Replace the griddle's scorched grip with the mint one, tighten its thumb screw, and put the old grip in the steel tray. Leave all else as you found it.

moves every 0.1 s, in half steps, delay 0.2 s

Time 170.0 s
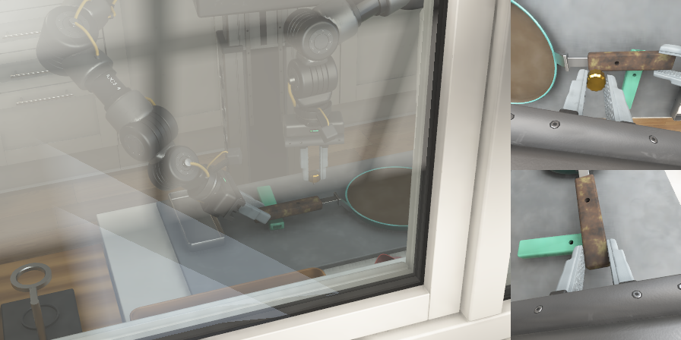C532 R497737594573565521528500404029e410653619 L522722601501600501400501497022e570632629

R487500499
R489500498
R487500498
R489500498
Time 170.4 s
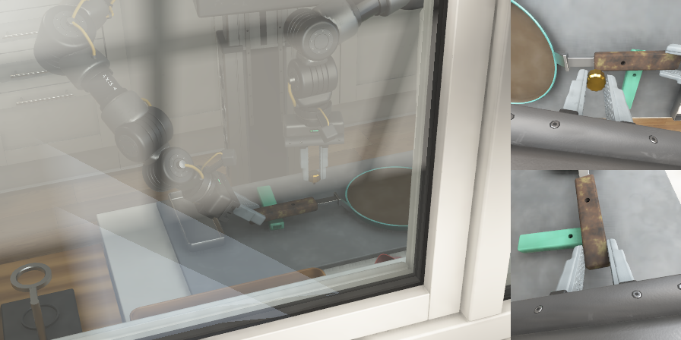C532 R495737593574564521528500404029e409653619 L522722601501600501400501497022e570632629

R489500498
R489500496
R487498497
R487498497
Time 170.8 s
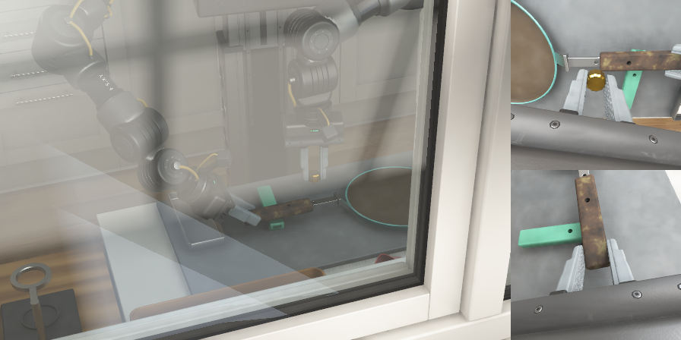C532 R492737592574564521528500404029e408652619 L522722601501600501400501497022e570632629

R489498498
R489500498
R489500496
R489500496
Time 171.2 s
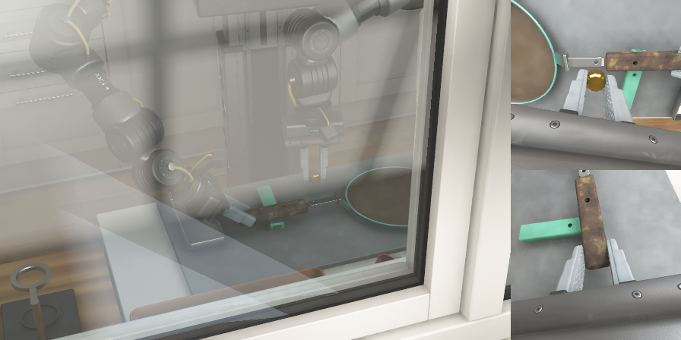C532 R490737592573565521528500404029e407652620 L522722601501600501400501497022e570632629

R489500496
R489498498
R489498498
R489498498
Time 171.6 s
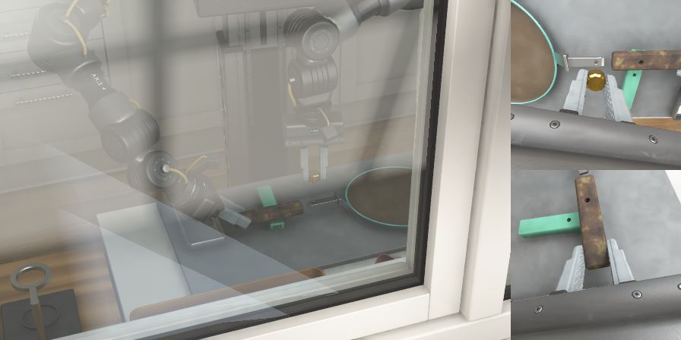C532 R488737591573565521528500404029e406652620 L522722601501600501400501497022e570632629

R487500498
R487500499
R487500499
R489498498
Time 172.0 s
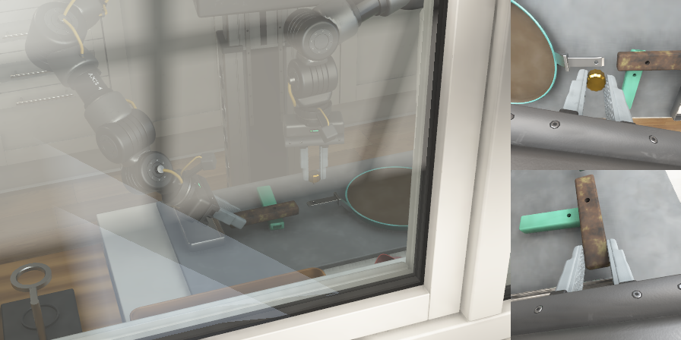C532 R485737591573565521528500404029e405651620 L522722601501600501400501497022e570632629

R489498496
R487500497
R487500497
R487500497
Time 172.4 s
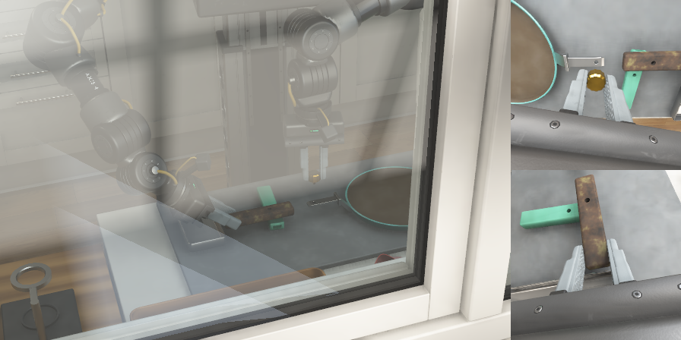C532 R483737590573565521528500404029e404651621 L522722601501600501400501497022e570632629

R489500498
R491500498
R496500499
hold
